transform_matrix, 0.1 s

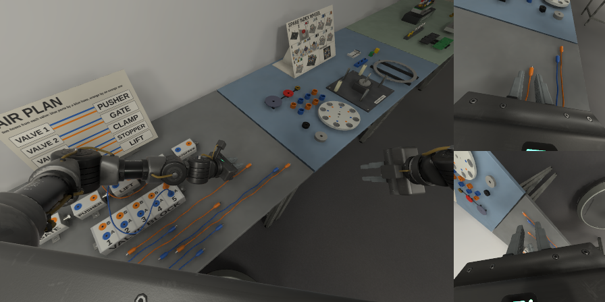R 471 -345 246, 42 28 -86, -86 -18 -48, 22. L 567 30 75, 60 -55 -58, -67 -74 2, 22. Base. Camera 123 10 753, 59 8 -81, 14 -99 0
right matrix: 0.288 -0.861 0.419 0.471 -0.942 -0.176 0.285 -0.345 -0.172 -0.477 -0.862 0.246; gripper: 0.022
left matrix: 0.440 -0.672 0.596 0.567 -0.382 -0.741 -0.552 0.030 0.812 0.015 -0.583 0.075; gripper: 0.022
base: 0.000 0.000 0.000

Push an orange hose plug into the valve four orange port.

right matrix: 0.288 -0.861 0.419 0.471 -0.942 -0.176 0.286 -0.345 -0.172 -0.477 -0.862 0.246
left matrix: 0.418 -0.682 0.600 0.568 -0.392 -0.731 -0.558 0.016 0.820 -0.002 -0.573 0.052
